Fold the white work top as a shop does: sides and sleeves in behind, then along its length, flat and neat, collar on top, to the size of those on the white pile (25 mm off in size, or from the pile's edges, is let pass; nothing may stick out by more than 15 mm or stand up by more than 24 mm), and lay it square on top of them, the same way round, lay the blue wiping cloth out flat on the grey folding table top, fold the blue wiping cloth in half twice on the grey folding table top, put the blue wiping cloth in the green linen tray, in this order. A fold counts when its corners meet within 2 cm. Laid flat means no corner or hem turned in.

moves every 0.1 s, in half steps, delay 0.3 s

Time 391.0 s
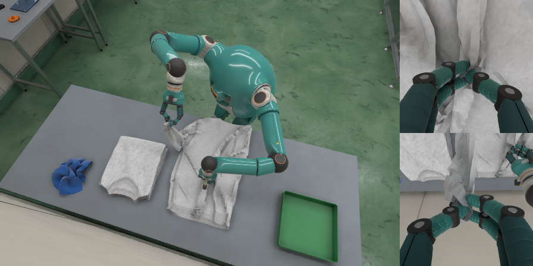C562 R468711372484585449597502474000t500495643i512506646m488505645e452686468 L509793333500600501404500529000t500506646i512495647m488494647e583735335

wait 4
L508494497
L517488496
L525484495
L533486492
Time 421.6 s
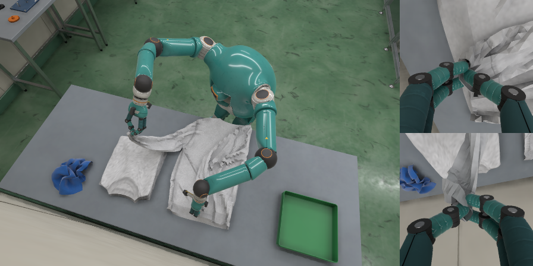C562 R424728370469581450586501449000t500495643i512506646m488505645e442699472 L496790294493598480552520583000t500504642i512494645m488493645e568725336

L495536486505500497500
L497528488503500498500
L497520492
L498510494500500500500
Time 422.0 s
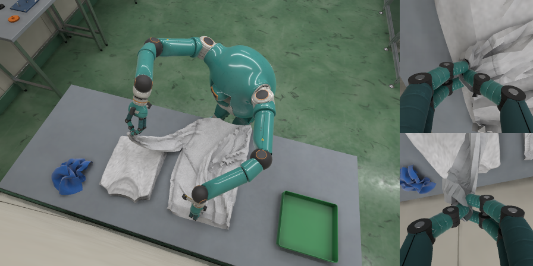C562 R424728370469581450586501449000t500495643i512506646m488505645e442699472 L495796291494599485552516584000t500504642i512494645m488493645e563729336

hold
L500500500
hold
hold
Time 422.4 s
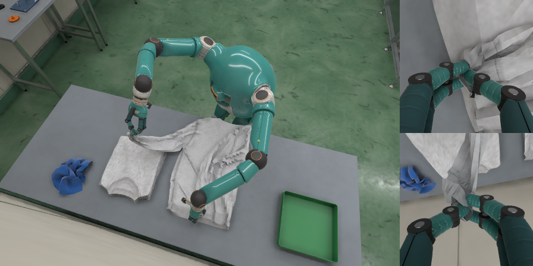C562 R424728370469581450586501449000t500495643i512506646m488505645e442699472 L494801289495599487552514584000t500504642i512494645m488493645e560732337

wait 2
L497498495t500493497i500506497m500508497
L496496491t500498499i500502499m500503499
L493496490t500513502i500488501m500490501
L493496490t500519503i500483502m500484501
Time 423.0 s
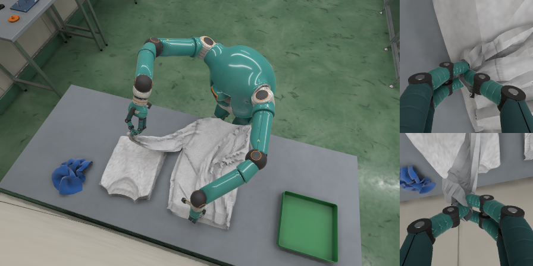C562 R424728370469581450586501449000t500495643i512506646m488505645e442699472 L494801289495599486552514584000t500504642i512494645m488493645e560732337

Lt500520503i500484502m500484501
L499498498t500510501m500491501
Lt500503500
Li500499500
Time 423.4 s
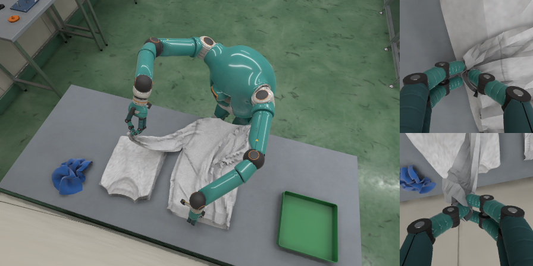C562 R424728370469581450586501449000t500495643i512506646m488505645e442699472 L493800287495599487552514584012t500515644i512486646m488485646e557733337

hold
L500496500
L500482500
L503464501
L513452508503496501500
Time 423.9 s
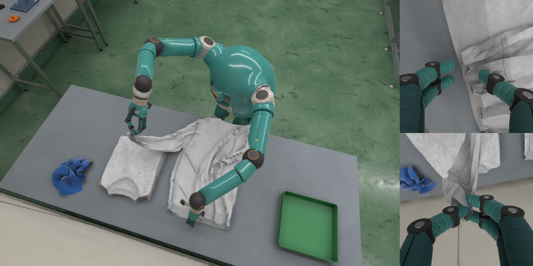C562 R424728370469581450586501449000t500495643i512506646m488505645e442699472 L493800287495599486552514584030t500524645i512477647m488477647e557733338

L524450518504490499500
L536456529506482498500
L543464536509474499500
L551470540509470499500
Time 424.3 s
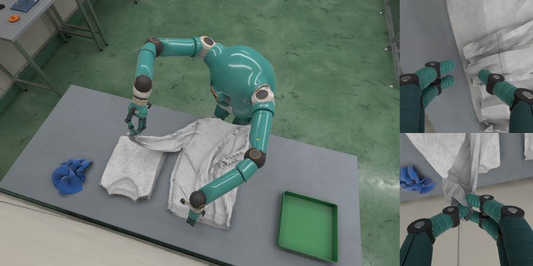C562 R424728370469581450586501449000t500495643i512506646m488505645e442699472 L494794288495599487551513585030t500524645i512477647m488477647e559729337

L554474541509468499500
L555476542509468499500
L555478545509470499500
L555480545511470498500e557474505
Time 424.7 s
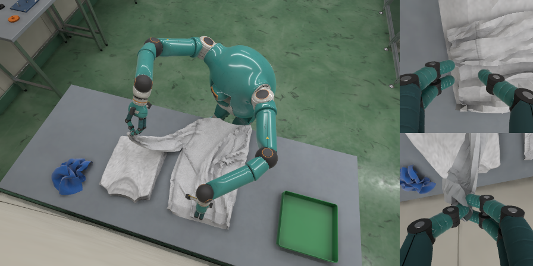C562 R424728370469581450586501449000t500495643i512506646m488505645e442699472 L503785295498600491536509593030t500524645i512477647m488477647e570724335

L553482544511468498500i500501500m500501500
L555484545506468498500t500496499i500504499m500504499
L557494549504468499500t500497500i500504500m500504500
L554490548503468501500i500503499m500502499
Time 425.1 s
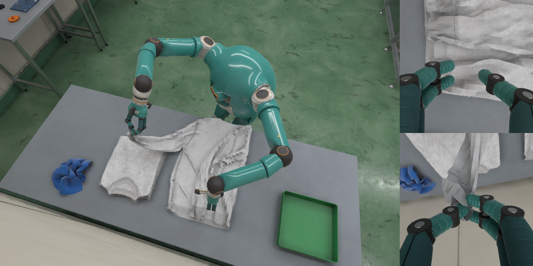C562 R424728370469581450586501449000t500495643i512506646m488505645e442699472 L515780305500600497513503599030t500524645i512477647m488477647e584719336

L555492550502468499500t500494499i500505499m500505499
L555494550502468499500t500500501i500501500m500501500
L555494550500468500500t500496499i500503500m500503500
L555494550500468500500t500498501i500502501m500501501
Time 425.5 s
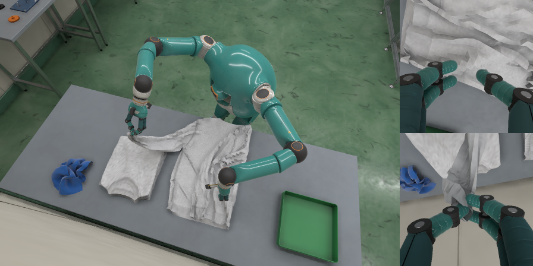C562 R424728370469581450586501449000t500495643i512506646m488505645e442698472 L527778315500600500489500599024t500522645i512480646m488480646e598715339

L553494546502470499500t500498500i500501500m500501500
L543494539503476501500t500493498i500505499m500505499
L531496528502482499500t500499500i500501500m500501500
L516498513502490499500t500495498i500505499m500504499
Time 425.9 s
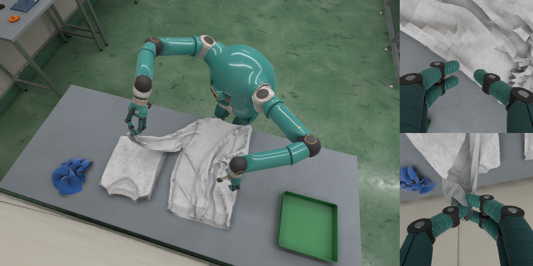C562 R424728370469581450586501449000t500495643i512506646m488505645e442698472 L539776326500600499466501594018t500518645i512484646m488483646e611711344

L505500504t500501502i500500501m500501501
Lt500497499i500503499m500503499
L500500500500500500500t500502501i500499500m500499500
Li500499500m500499500
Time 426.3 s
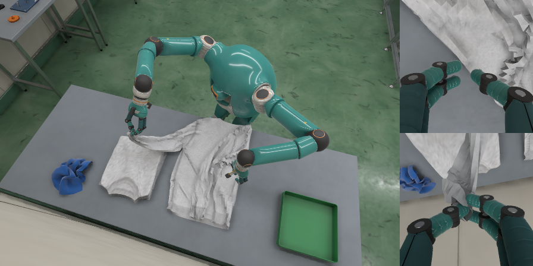C562 R424728370469581450586501449000t500495643i512506646m488505645e442698472 L546776332501600500453500588011t500514644i512486646m488485646e618709348

L498500501t500505501i500495501m500496501
L499506513
L498512530501502497500t500505500i500495500m500495500
L502520549503502493500t500507500i500493500m500493500
L501524562504504492500t500504500i500496500m500496500
L500526568503504493500t500509500i500490500m500491500
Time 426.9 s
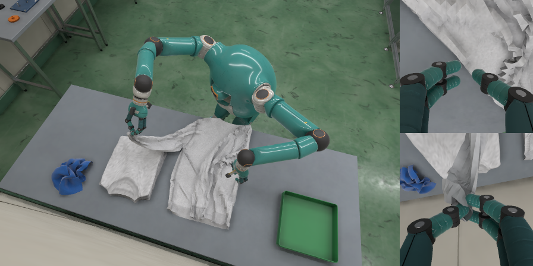C562 R424728370469581450586501449000t500495643i512506646m488505645e442698472 L546776334500600501453500588016t500517645i512484646m488484646e618709348

L500528568504504495500t500504500i500496500m500496500
L500530568506504494500t500511500i500489500m500489500
L502530564504502492500t500504500i500496500m500496500
L502534557503502493500t500510500i500489500m500489500
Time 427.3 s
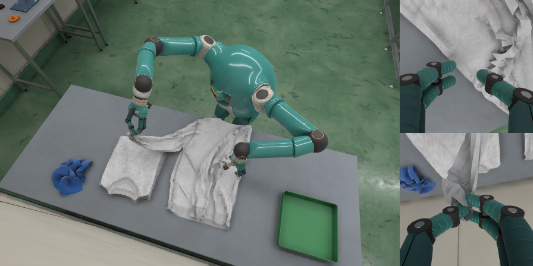C562 R424728370469581450586501449000t500495643i512506646m488505645e442698472 L546781346505600502455500589029t500524645i512478646m488478646e616709347

L501536548502502496500t500508500
L500540536503502498500
L500542524502500499500
L500540514
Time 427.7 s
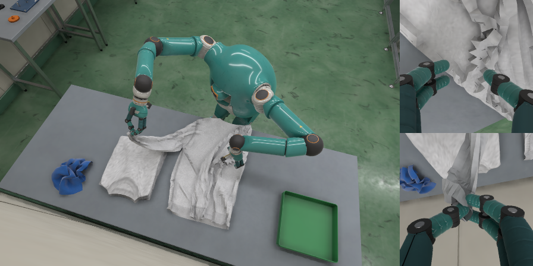C562 R424728370469581450586501449000t500495643i512506646m488505645e442698472 L546788359510599505457500590047t500533645i512469647m488469647e611712344

L501536509
L501532504e489506495
L499526503
L498518501
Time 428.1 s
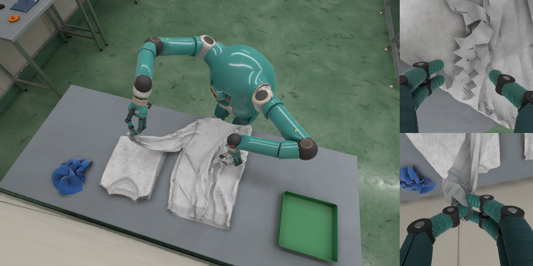C562 R424728370469581450586501449000t500495643i512506646m488505645e442698472 L546796365512599506457500591059t500539645i512463647m488463646e607716341

L500512500
hold
L500502500
hold
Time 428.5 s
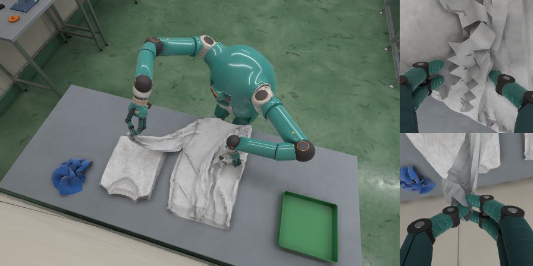C562 R424728370469581450586501449000t500495643i512506646m488505645e442698472 L546802366511599506457500590059t500539645i512463647m488463646e605717340

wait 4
Lt500504500i500496500m500496500
L502500499
L501500497
Li500498500m500498500
Lt500504500i500495500m500495500
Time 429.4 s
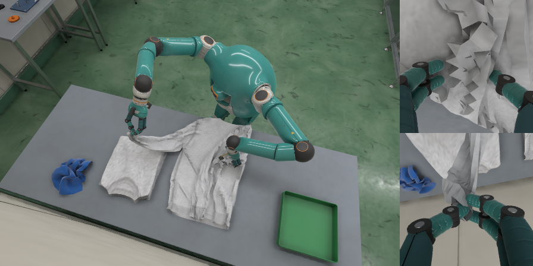C562 R424728370469581450586501449000t500495643i512506646m488505645e442698472 L546803366511599506457500590061t500540645i512462647m488462646e605717340

hold
L502500499
hold
Lt500505500i500495500m500496500
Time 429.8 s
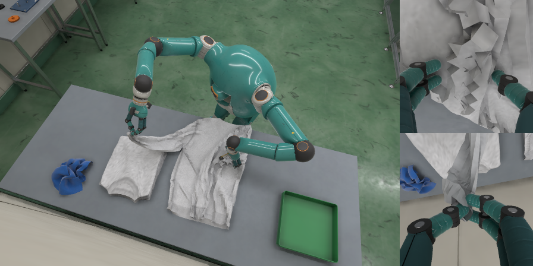C562 R424728370469581450586501449000t500495643i512506646m488505645e442698472 L546803366511599506457500590068t500543645i512458646m488458646e605717340

Lm500496500
L501500497
Lt500501500
Lt500504500i500495500m500495500
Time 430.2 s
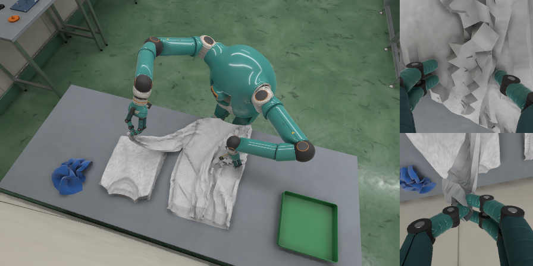C562 R424728370469581450586501449000t500495643i512506646m488505645e442698472 L546803366511599506457500590076t500547646i512454647m488454646e605717340

hold
hold
hold
hold
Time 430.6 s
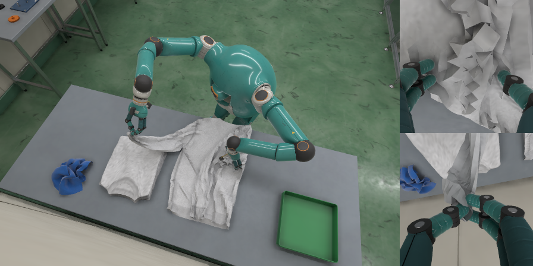C562 R424728370469581450586501449000t500495643i512506646m488505645e442698472 L546803365511599506457500590086t500552646i512449647m488449647e606717340

hold
Lt500504500i500496500m500496500
L501500497
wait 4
Lt500504500i500496500m500496500
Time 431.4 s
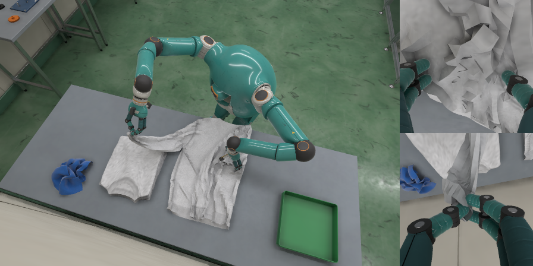C562 R424728370469581450586501449000t500495643i512506646m488505645e442698472 L546803365511599506457500590096t500557646i512444647m488444647e606717341

hold
L502500499
Lm500498500
Li500499500
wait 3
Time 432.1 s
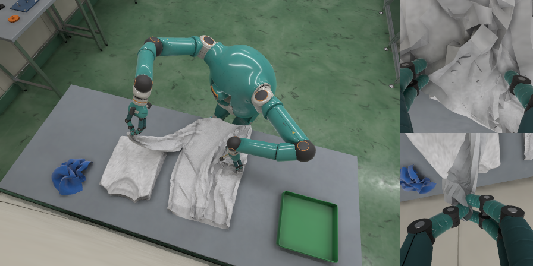C562 R424728370469581450586501449000t500495643i512506646m488505645e442698472 L546803365511599506457500590104t500561646i512440647m488440647e606717341

L500498500504500502500
L501494497508500504500
L502490496513500505500
L505490497517500508500
L507492496514500507500
L510492493511500505500
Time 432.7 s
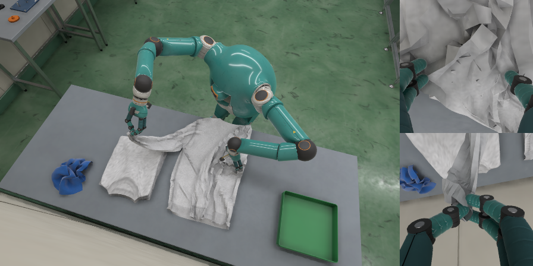C562 R424728370469581450586501449000t500495643i512506646m488505645e442698472 L546802365510599508457497590104t500561646i512440647m488440647e608716341

L514494493507500503500
L518498490
L518498490
L518498490
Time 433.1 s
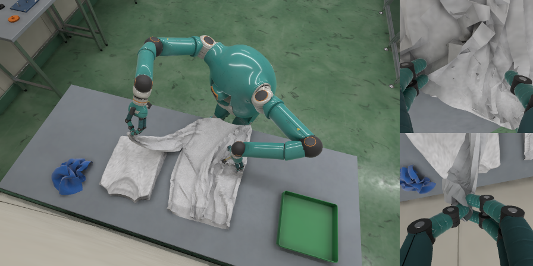C562 R424728370469581450586501449000t500495643i512506646m488505645e442698472 L548800364505598518458485590104t500561646i512440647m488440647e613714344

L516498492
L511498495
L506500498
hold
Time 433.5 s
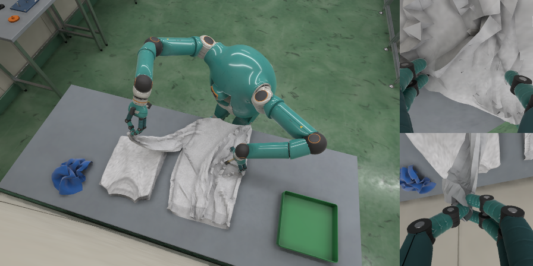C562 R424728370469581450586501449000t500495643i512506646m488505645e442698472 L551800362505598520458484589104t500561646i512440647m488440647e617712347

L500500500
hold
L500496500
L501484497
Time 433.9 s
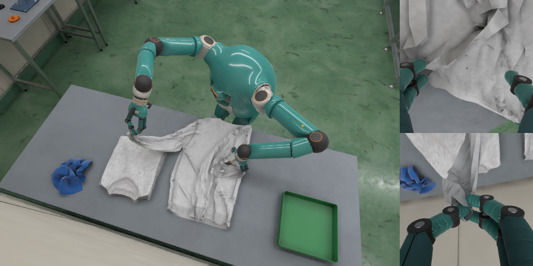C562 R424728370469581450586501449000t500495643i512506646m488505645e442698472 L553800361505598520458484589104t500561646i512440647m488440647e618711348

L503468493
L500456483
L498452472500498500500t500496500i500504500m500504500
L488460460497490499500i500502500m500502500
L478472450493484500500t500492501i500505501m500505501
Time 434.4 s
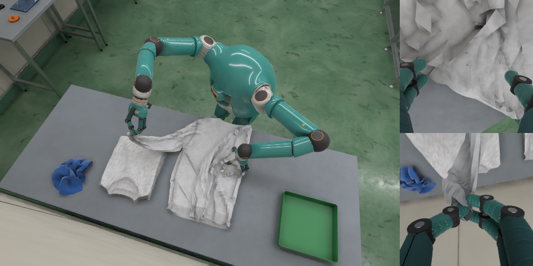C562 R424728370469581450586501449000t500495643i512506646m488505645e442698472 L553796361505598520458484589104t500561646i512440647m488440647e620710349

L471484440492480498500t500497500i500505500m500505500
L466490436492480498500t500495500i500508500m500508500
L465494434492480498500t500502500i500500499m500500499
L466494431491480501500t500496500i500503500m500503500
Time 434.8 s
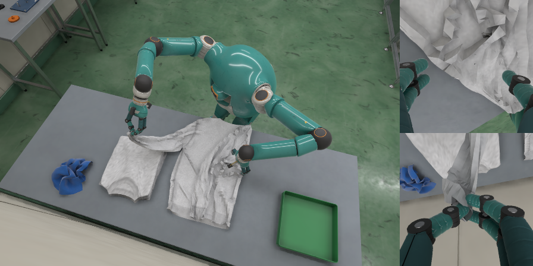C562 R424728370469581450586501449000t500495643i512506646m488505645e442698472 L551788353503598517452486587097t500556646i512443647m488443647e620709350

L466494431491480501500i500504500m500504500
L467494433490480499500t500490499i500509500m500509500
L467494433490480499500t500491500i500511500m500512500
L467494433491480501500t500492500i500512500m500512500
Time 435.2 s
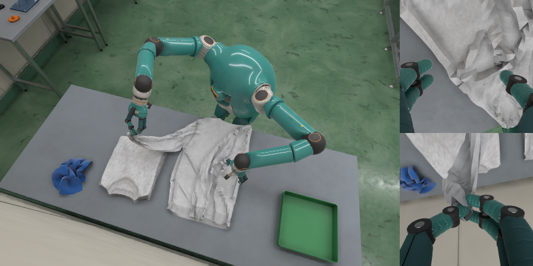C562 R424728370469581450586501449000t500495643i512506646m488505645e442698472 L544786338502599512440491579090t500554646i512447647m488447647e614711346

L465494434491480501500t500495500i500505500m500505500e461506485
L466492436490480499500t500495500i500505500m500505500
L471492447493484500500i500505500m500505500
L481496462494490499500t500496500i500505500m500505500
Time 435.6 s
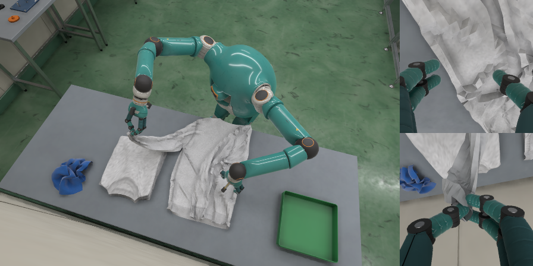C562 R424728370469581450586501449000t500495643i512506646m488505645e442698472 L537784323500600506428496570067t500544646i512459647m488459647e607715342

L491500480496494501500t500495500i500504500m500504500
Lt500498500i500502500m500502500
Lt500493499i500506499m500506499
Lt500497499i500502499m500502499
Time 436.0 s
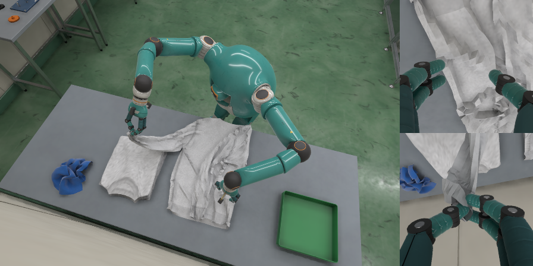C562 R424728370469581450586501449000t500495643i512506646m488505645e442698472 L531783312500600501421499561057t500539646i512465647m488465647e600716339

L501502497t500496500i500503500m500503500
L497506488500494500500t500498500
L490512475500486500500t500494499i500505500m500505500
L484522458500476500500t500495500m500505500
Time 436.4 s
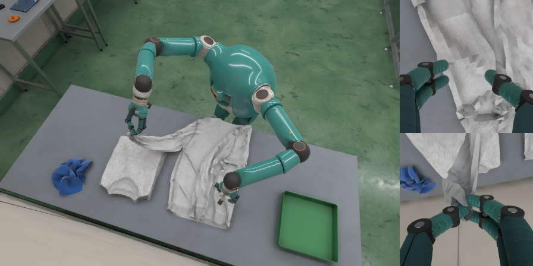C562 R424728370469581450586501449000t500495643i512506646m488505645e442698472 L530783311500600500420500560046t500533645i512469646m488469646e599716339

L480528446500470500500t500492500i500508500m500508500
L480532446500468500500t500490501i500511500m500511500
L483534449500468500500t500498500i500502500m500502500
L487536456499476498500t500493498i500506499m500506499
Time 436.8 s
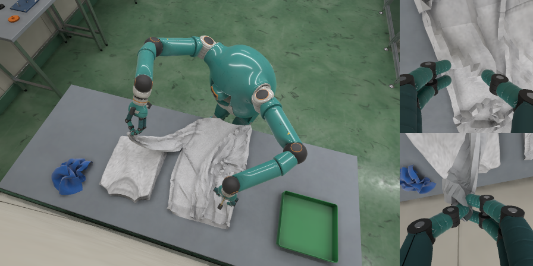C562 R424728370469581450586501449000t500495643i512506646m488505645e442698472 L529786305500600500414500551038t500528645i512473646m488473646e596718338

L488538465497486499500t500495500i500505500m500505500
L492538477498494501500t500497500i500504500m500504500
L495534486t500498501i500504500m500503500
L497528492t500497499m500503499
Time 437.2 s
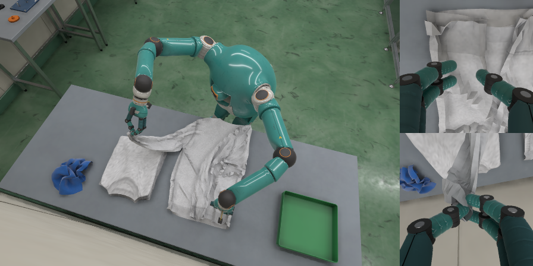C562 R424728370469581450586501449000t500495643i512506646m488505645e442698472 L525793294500600501405500532024t500521645i512480646m488480646e586723335

L499524496t500491497i500506498m500507498
L501518497t500499500i500501500m500501500
L500510500t500496499i500504499m500503499
Lt500501501i500500501m500499501
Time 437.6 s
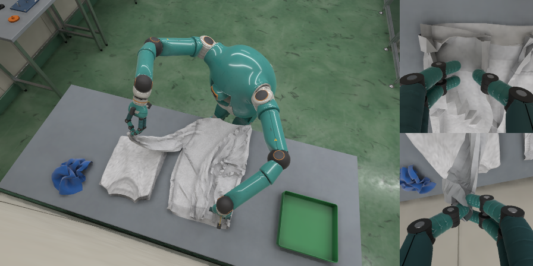C562 R424728370469581450586501449000t500495643i512506646m488505645e442698472 L524800291500600501404500529014t500516645i512485646m488485646e582727335

Lt500503501i500498501m500498501
L500500500t500504502
hold
hold
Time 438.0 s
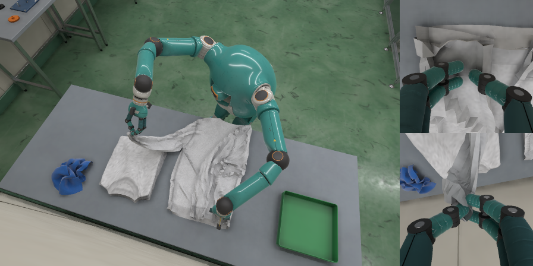C562 R424728370469581450586501449000t500495643i512506646m488505645e442698472 L524803291500600501404500529006t500511644i512489645m488488645e582728335

hold
L499500498
L495500496
L491500494
L491500490
L491500490
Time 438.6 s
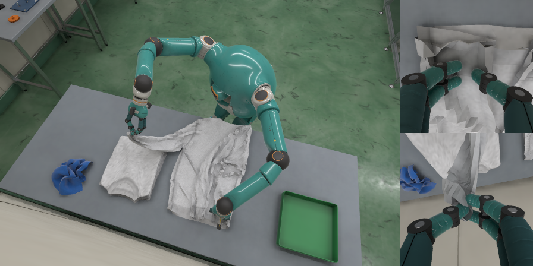C562 R424728370469581450586501449000t500495643i512506646m488505645e442698472 L524803290500600501404500529011t500515645i512486646m488486646e582729335

L489500491
L489500491
L489500488
L489502488
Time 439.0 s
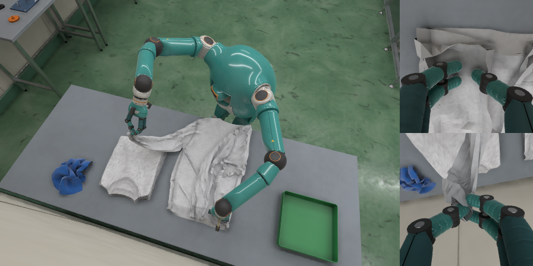C562 R424728370469581450586501449000t500495643i512506646m488505645e442698472 L522803289500600501404500529012t500515645i512486646m488486646e579730335

L491502490
L492500491
L494500494
hold
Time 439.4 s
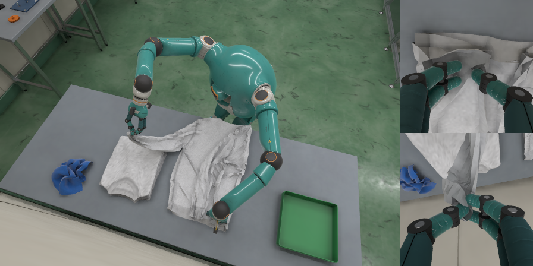C562 R424728370469581450586501449000t500495643i512506646m488505645e442698472 L520803286500600501404500529012t500515645i512486646m488486646e575731335

hold
hold
L499488498
L497476499
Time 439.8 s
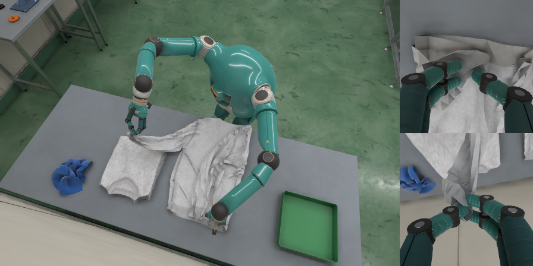C562 R424728370469581450586501449000t500495643i512506646m488505645e442698472 L519803285500600501404500529012t500515645i512486646m488486646e573732335

L496462501
L491454504t500501500i500499500m500499500e497474502
L480458509497502499500
L462466516496506501500t500503500i500496500m500496500
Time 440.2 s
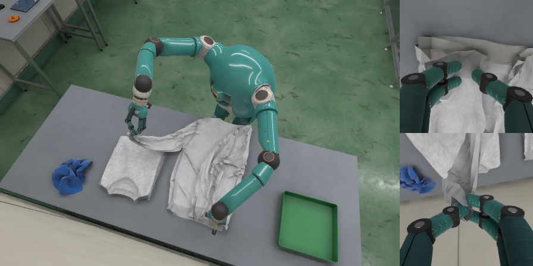C562 R424728370469581450586501449000t500495643i512506646m488505645e442698472 L518800285500600501404500529012t500515646i512486646m488486646e573731335

L445478522496510501500i500497500
L430486528493512500500t500504500i500496500m500496500
L420494532491512501500i500497500m500497500
L414496534489512502500t500504500i500496500m500496500
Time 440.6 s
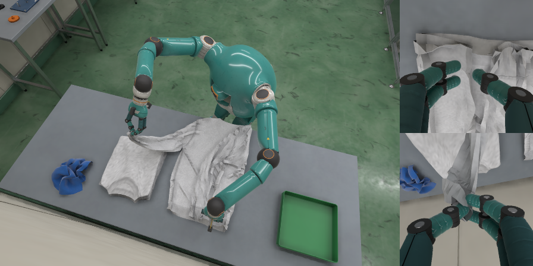C562 R424728370469581450586501449000t500495643i512506646m488505645e442698472 L512791287499600498405500532016t500517646i512484646m488484646e571726335

L413496535489514502500t500504500i500496500m500496500
L413498535489514502500t500504500i500496500m500496500
L413498535489514502500t500504500i500496500m500496500
L414500537491514501500t500504500i500496500m500496500
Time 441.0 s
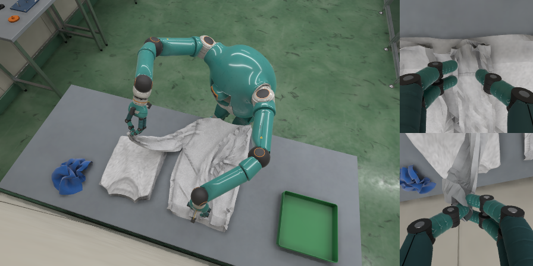C562 R424728370469581450586501449000t500495643i512506646m488505645e442698472 L495790294498600492409502541024t500521646i512480646m488480646e561726337

L415498535491514501500t500504500i500496500m500496500
L419502533489512502500t500504500i500496500m500496500
L429508526489512502500t500503500i500496500m500496500
L441516520491510501500
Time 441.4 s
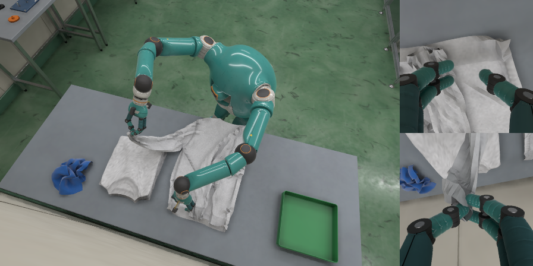C562 R424728370469581450586501449000t500495643i512506646m488505645e442698472 L476789301496599485413504550034t500526646i512475646m488475646e547727341

L462528511496506501500i500499500m500499500
L476536504
L490542499
L494538499
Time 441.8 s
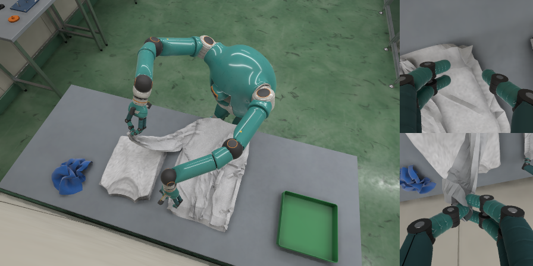C562 R424728370469581450586501449000t500495643i512506646m488505645e442698472 L461792306494598479418507556042t500530646i512471646m488471646e534729348

L497532499
L500528500
L500520500
L500512500
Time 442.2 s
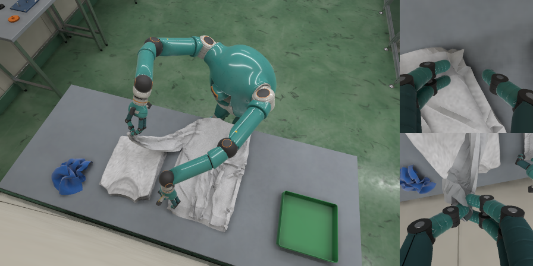C562 R424728370469581450586501449000t500495643i512506646m488505645e442698472 L459800306494598479418507557042t500530646i512471646m488471646e530734352

L500506500
hold
hold
Lt500497500i500503500m500503500
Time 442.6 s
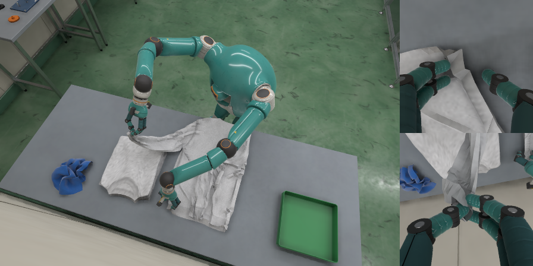C562 R424728370469581450586501449000t500495643i512506646m488505645e442698472 L459804306494598479418507557042t500530646i512471646m488471646e529736352

Lt500496499m500502500
Lt500497500m500503500
L502500499t500495499i500503500m500503500
Lt500491498i500506499m500507499
Lt500500501i500501500m500501500
L501500502t500496499i500504499m500503499
